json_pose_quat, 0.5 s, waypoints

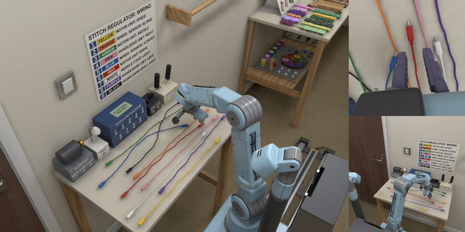R 448 -197 922, -6 -39 -92, -99 16 0, 23. Base. Camera -134 749 1939, 44 -59 -67, -80 -59 -1
{"arm": {"position": [0.448, -0.197, 0.922], "rotation": [0.152, 0.636, -0.745, 0.131], "gripper": 0.023}, "base": [0.000, 0.000, 0.000]}

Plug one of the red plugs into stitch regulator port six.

{"arm": {"position": [0.449, -0.201, 0.917], "rotation": [0.160, 0.627, -0.751, 0.133]}}
